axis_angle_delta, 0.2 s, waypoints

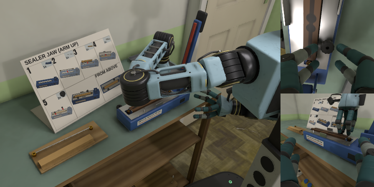R 206 196 92, 56 83 -2, 83 -56 1, 112, tips 19 -66 131, 19 66 131, -19 66 131, -19 -66 131. L 368 291 85, 0 0 -100, 92 40 0, 32, tips 19 24 131, 19 -24 131, -19 -24 131, -19 24 131. Base. Camera -430 750 757, 71 -33 -62, -39 -92 4

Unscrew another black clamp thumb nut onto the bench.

right position: 0.0 0.0 0.0; rotation: -0.29 -0.96 0.00 0.1; thumb: 0.0 0.0 0.0; index: 0.0 0.0 0.0; middle: 0.0 0.0 0.0; ring: 0.0 0.0 0.0
left position: -0.8 -0.1 0.0; rotation: 0.00 0.00 -1.00 26.5; gripper: 3.3; index: 0.0 0.0 0.0; middle: 0.0 0.0 0.0; ring: 0.0 0.0 0.0
base: 0.0 0.0 0.0
